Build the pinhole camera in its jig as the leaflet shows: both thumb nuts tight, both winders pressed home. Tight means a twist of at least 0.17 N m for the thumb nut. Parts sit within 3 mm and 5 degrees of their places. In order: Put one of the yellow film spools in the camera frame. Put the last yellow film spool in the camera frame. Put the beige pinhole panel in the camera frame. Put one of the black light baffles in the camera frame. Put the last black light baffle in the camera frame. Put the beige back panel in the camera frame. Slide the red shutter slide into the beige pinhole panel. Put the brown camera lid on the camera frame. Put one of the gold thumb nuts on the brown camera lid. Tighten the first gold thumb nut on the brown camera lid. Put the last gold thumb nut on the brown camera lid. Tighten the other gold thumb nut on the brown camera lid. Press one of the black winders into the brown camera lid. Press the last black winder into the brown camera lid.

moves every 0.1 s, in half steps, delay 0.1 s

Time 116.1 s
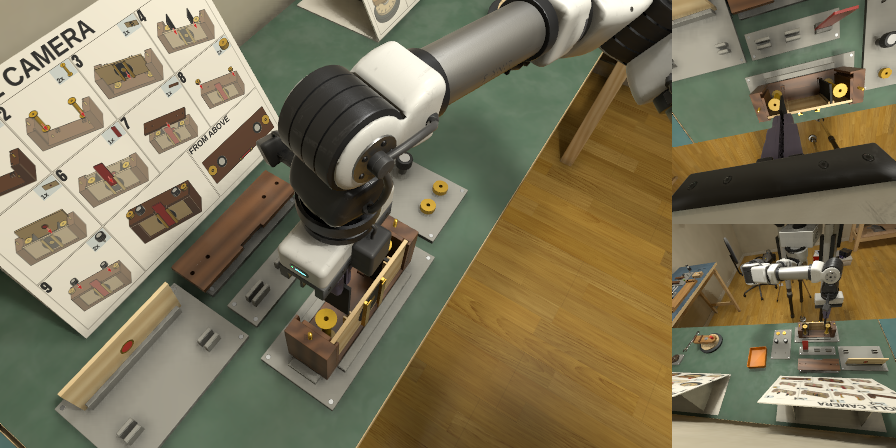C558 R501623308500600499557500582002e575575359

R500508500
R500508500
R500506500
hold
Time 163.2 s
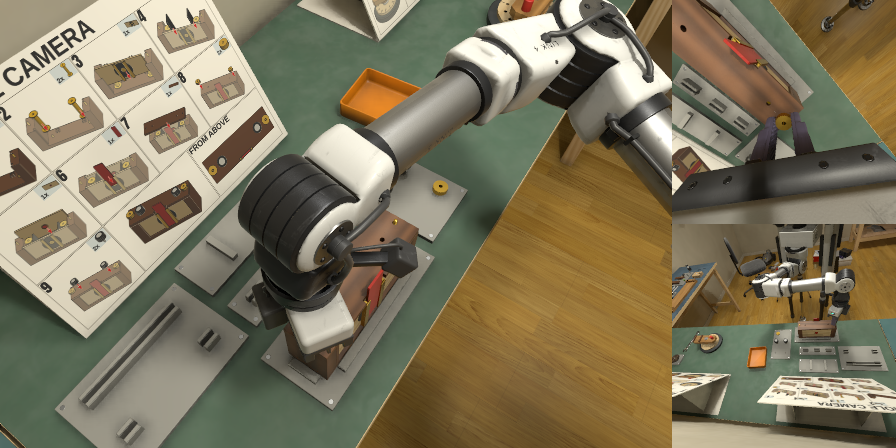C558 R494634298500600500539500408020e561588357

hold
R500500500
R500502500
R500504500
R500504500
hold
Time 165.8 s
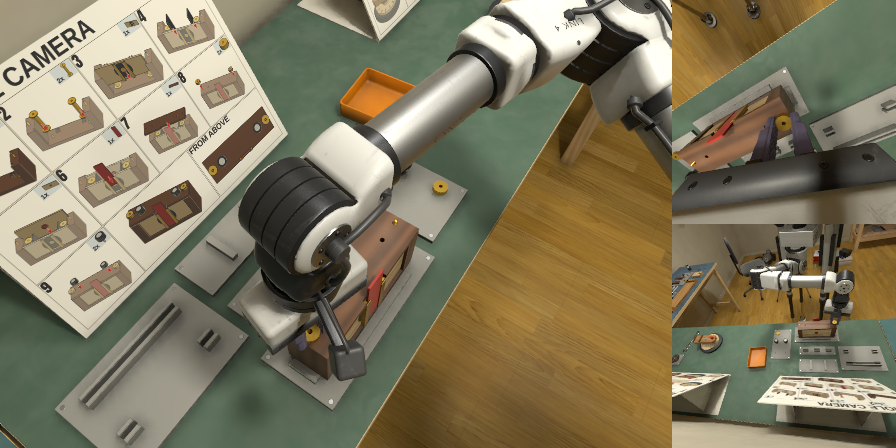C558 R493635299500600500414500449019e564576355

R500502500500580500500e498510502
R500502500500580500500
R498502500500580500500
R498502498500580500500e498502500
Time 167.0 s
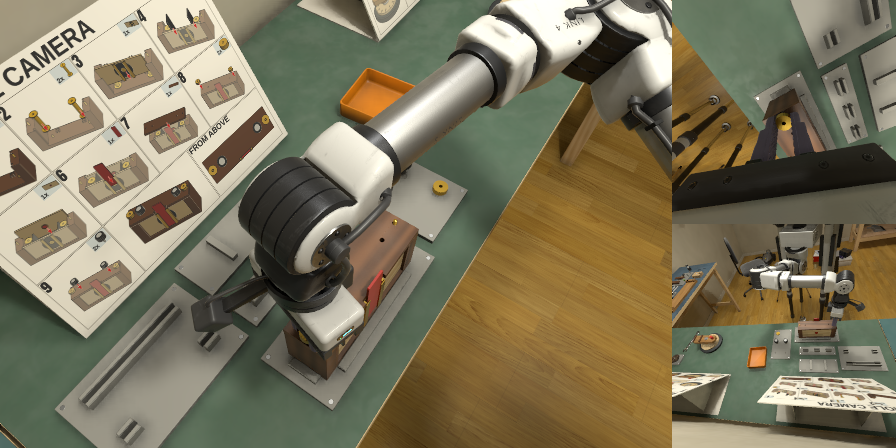C558 R494635299501600500438500578019e564578355

hold
R498502498500516500500
R498502498500536500500
R500502500500558500500
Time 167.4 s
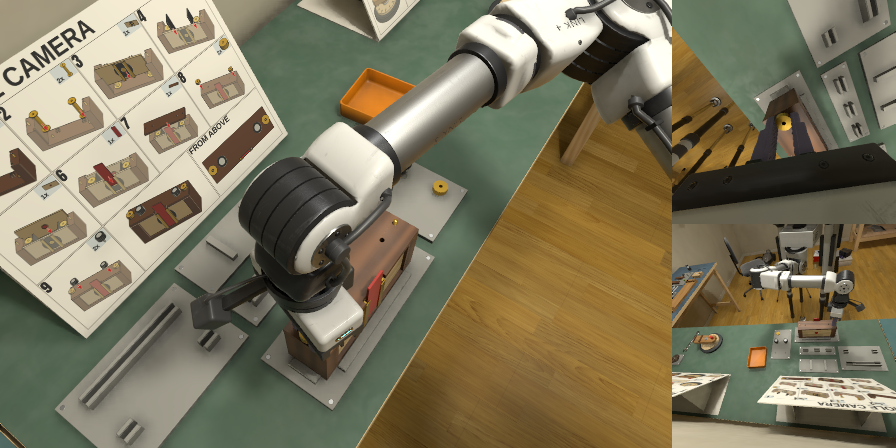C558 R494635299501600500441500581019e564578355

R500502500500576500500e501508504
R500502500500584500500
R500502500500586500500e500496500
R500502500500586500500e502496500
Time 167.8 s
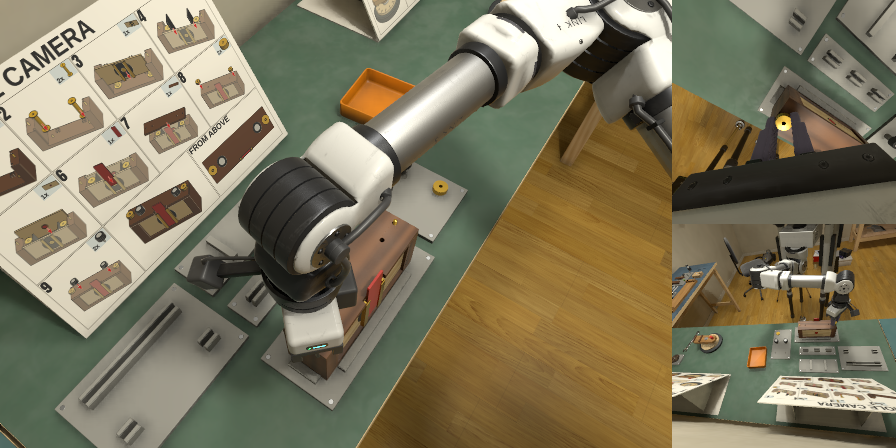C558 R494635299501600500487500599019e564577355

R498502500500584500500e498512502
R498502500500584500500
R498502500500586500500
R500502502500586500500e500502502
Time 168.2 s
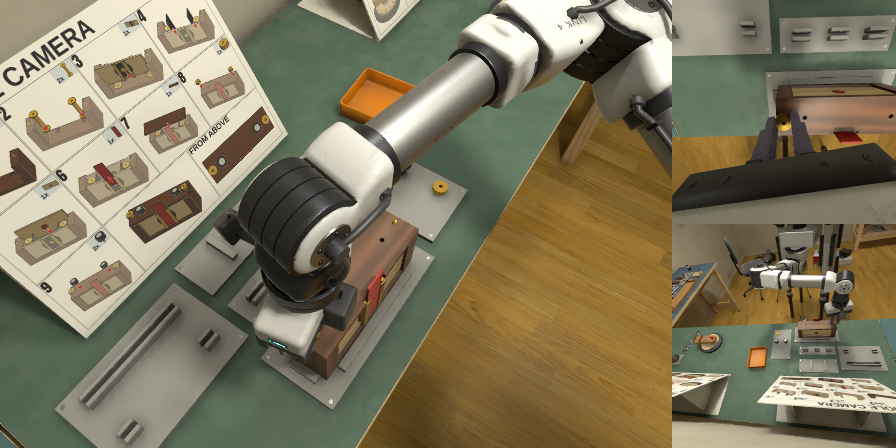C558 R494635299501600500546500589019e564577355

R500502502500586500500e497514506
R500502502500586500500
R500502500502586500500e500500498
R500502500502586500500e498512500
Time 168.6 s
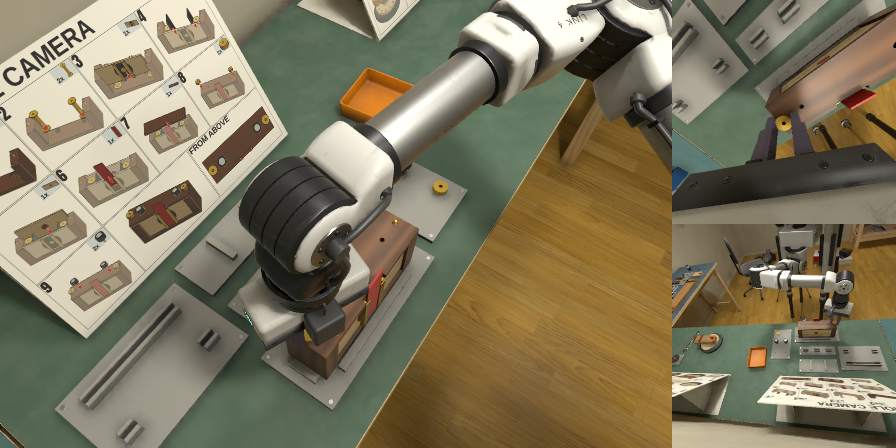C558 R494635298500600499592500539019e564576355

R500502500500584500500
R500502500500584500500
R500502500500582500500
R500502500500570500500
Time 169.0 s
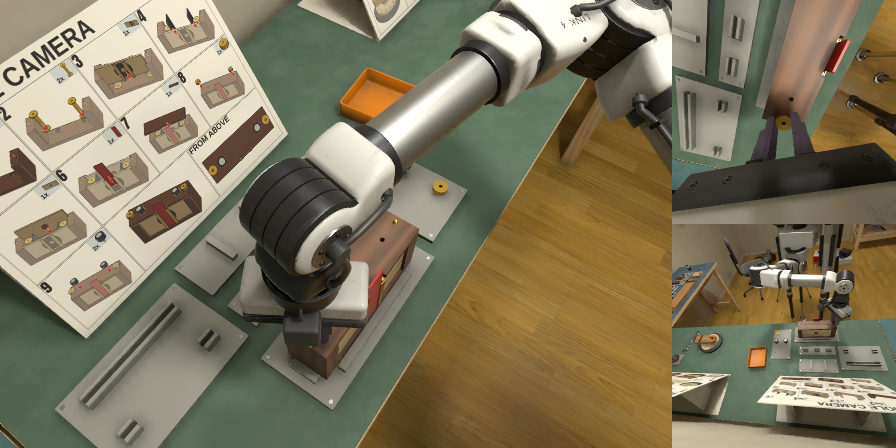C558 R494635298500600500599500487019e565575355

R500502500500550500500
R500502500500528500500
hold
hold
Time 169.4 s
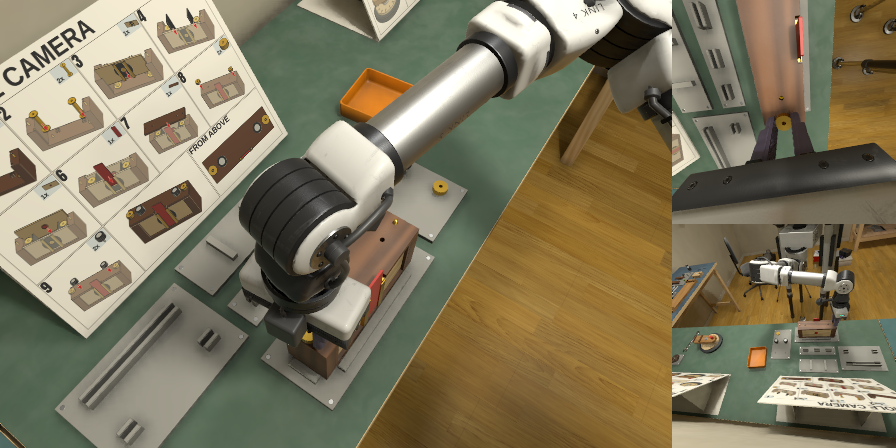C558 R494635298500600500587500451019e566571353

hold
R500502500500498500515
R500502500500498500510
hold
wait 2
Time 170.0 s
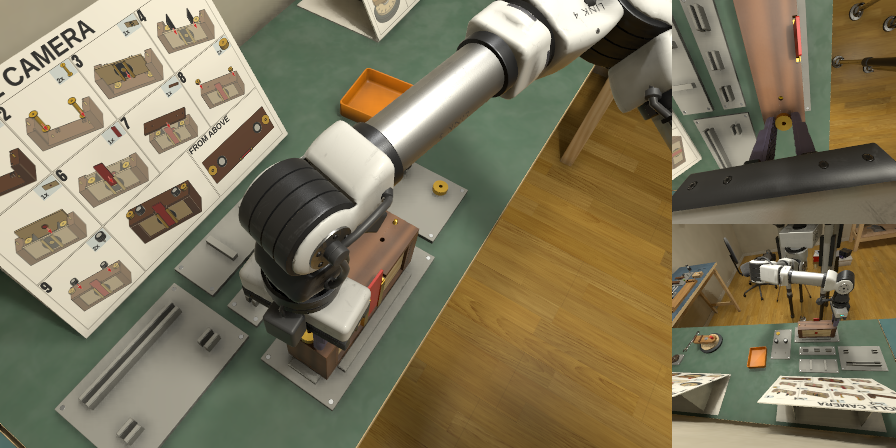C558 R494635298500600500587500450029e565571353

hold
R500498500500488500500e497510506
R502498500500466500500
R502500500500438500500
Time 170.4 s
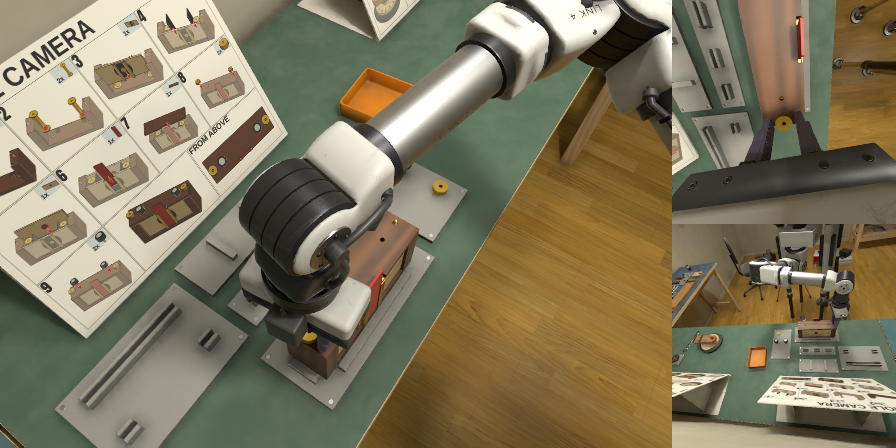C558 R494635298500600500592500460029e565573354

R500502500500412500500
R500500500500394500500
R500500500500388500500
R500500500500388500500e491538507
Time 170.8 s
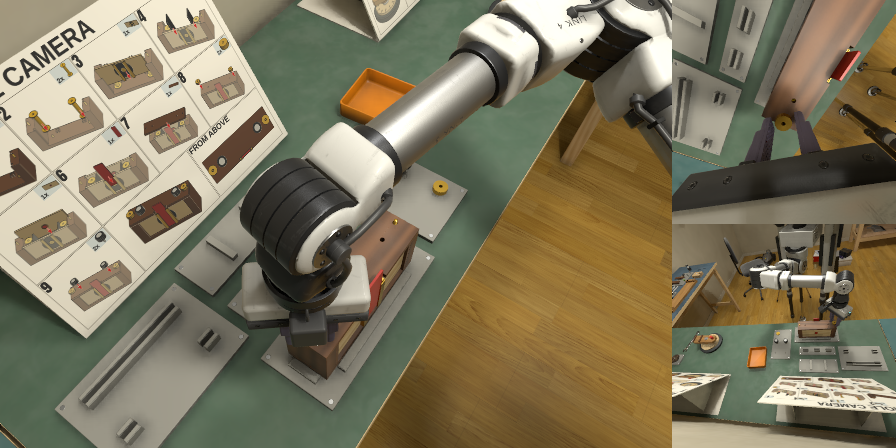C558 R494635298500600500598500519029e564577355

R500500500500388500500
R500500500500388500500
R500500500500388500500
R500500500500388500500
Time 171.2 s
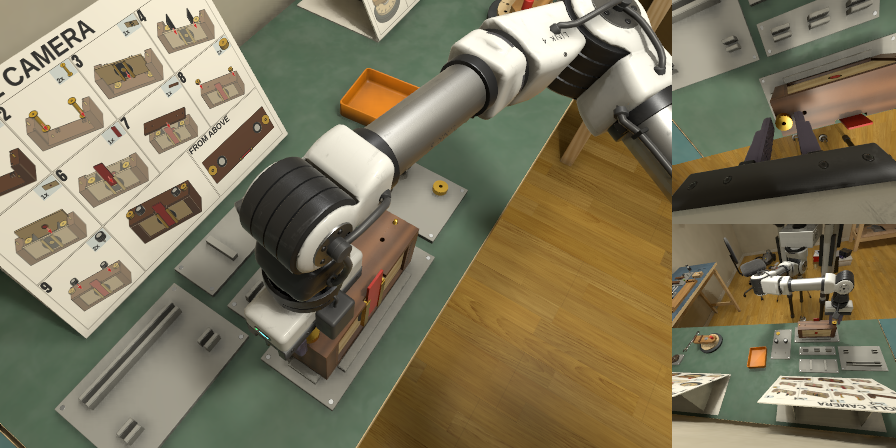C558 R494635299500600499555500584029e563584357

R500500500500388500500
R500500500500388500500e492530503
R498500500500388500500
R498500502500388500500e500502500
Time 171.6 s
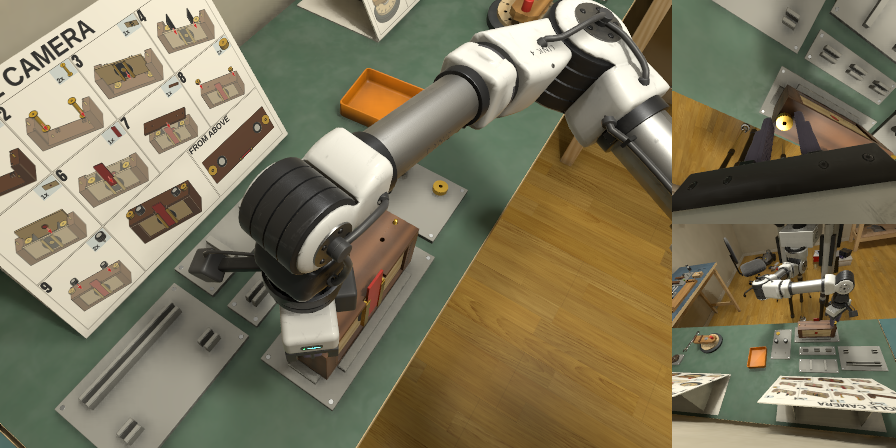C558 R494635299501600500478500598029e561590357

R500502500500388500500e504488499
R500500500500388500500
R500500500500388500500
R500500500500388500500e502500502
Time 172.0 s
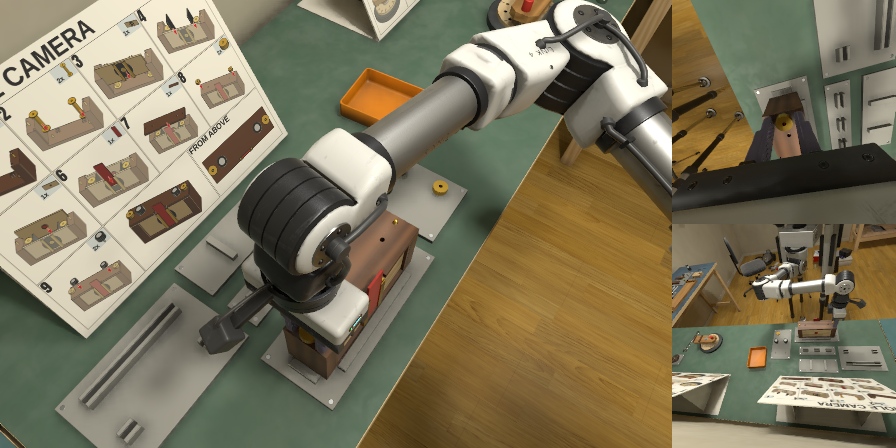C558 R493635299501600500414500552029e561590357

R502500500500388500500e504490501
R500500500500388500500
R500502500498388500500
R500502500498388500500e504494499
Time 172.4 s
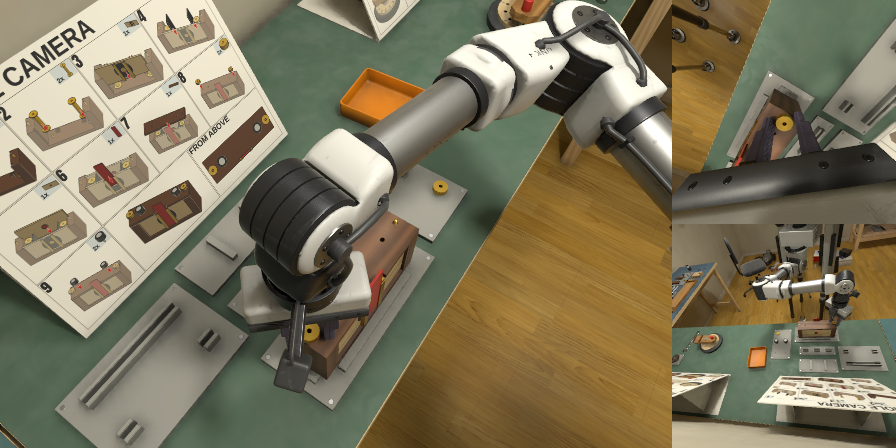C558 R494635299500600500403500474029e561591357

R500500500500388500500
R500498500502388500500
R500500498500388500500e496514501
R500502500500388500500e502488500
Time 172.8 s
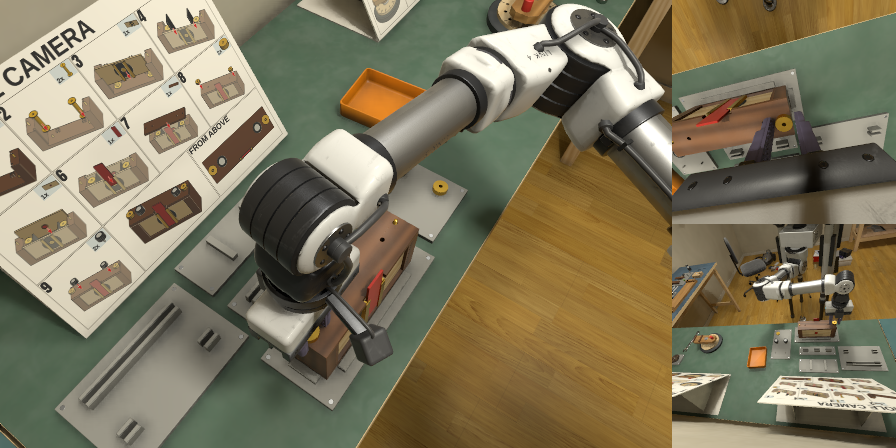C558 R494635298500600500460500408029e561592357

R500500500500388500500
R500498500500400500500
R500500500500422500500
R500500502500450500500
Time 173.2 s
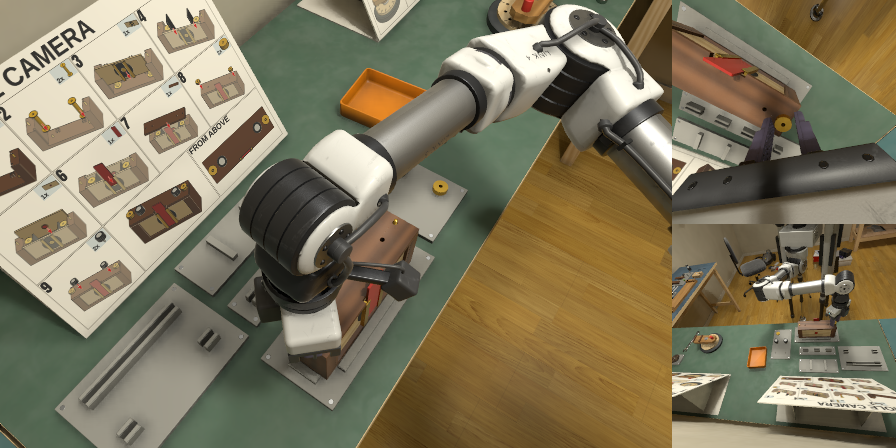C558 R494635298500600500523500403029e561592357

R500500500500478500500
hold
R500500500500500500500
R500500500
hold
R500500500500500500493
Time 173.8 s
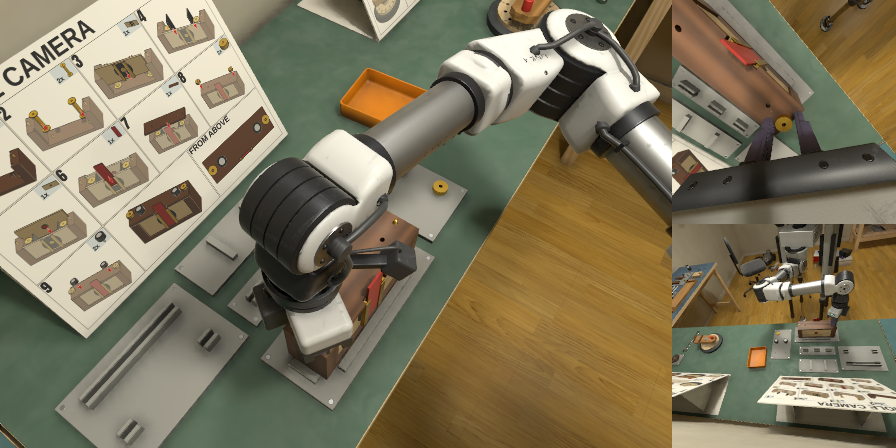C558 R494635298500600500538500408029e560593358

hold
hold
R500500500500500500493
hold
R500500500500500500493
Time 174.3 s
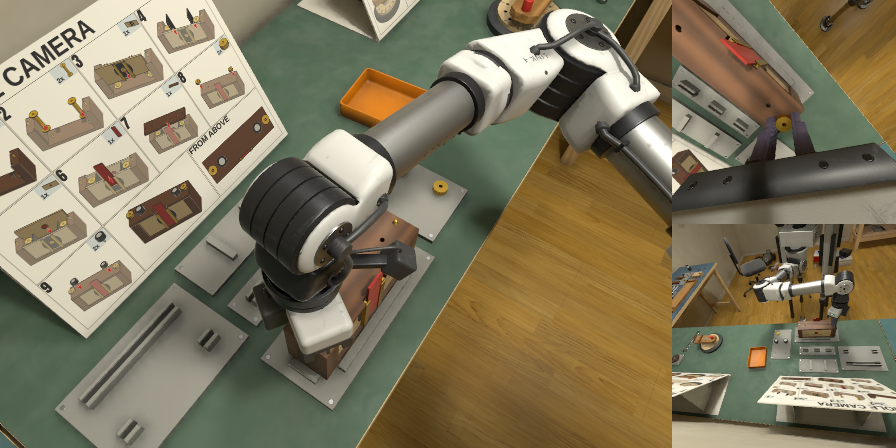C558 R494635298500600500538500408020e560593358

hold
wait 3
R500500500500504500500
R500500500500508500500
R500500500500514500500
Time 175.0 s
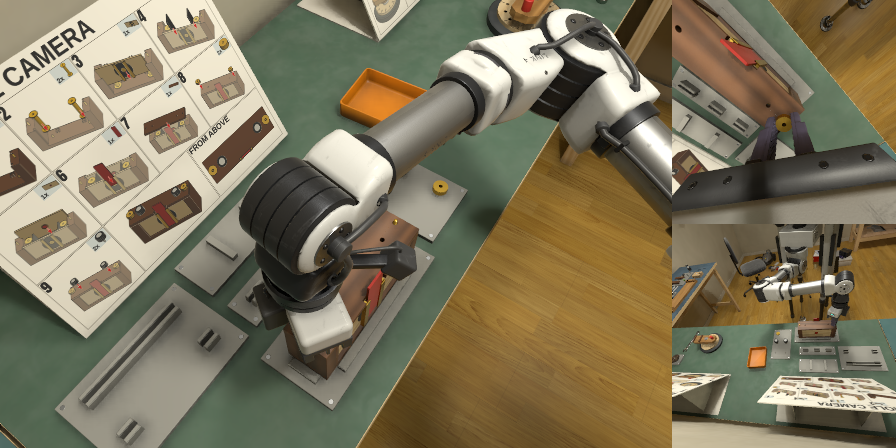C558 R494635298500600500537500407020e560593358

R498500500500518500500
R498500500500520500500
R498500498500518500500
R500500498500514500500
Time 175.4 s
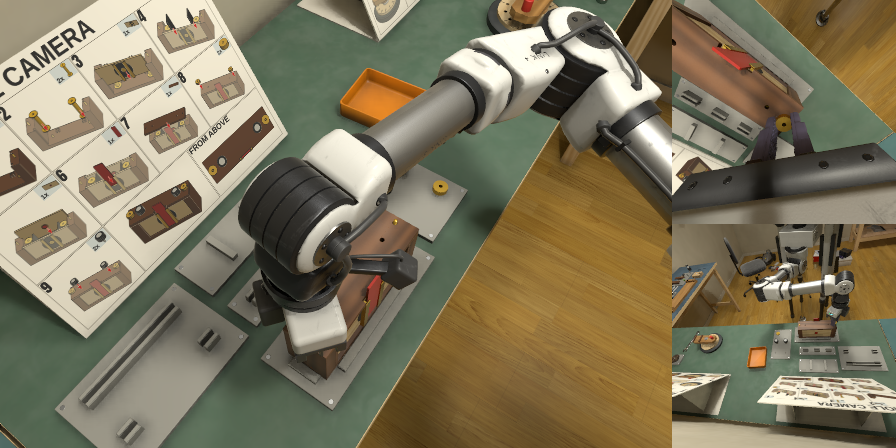C558 R494635298500600500525500403019e560592357

R500498498500512500500
hold
hold
hold
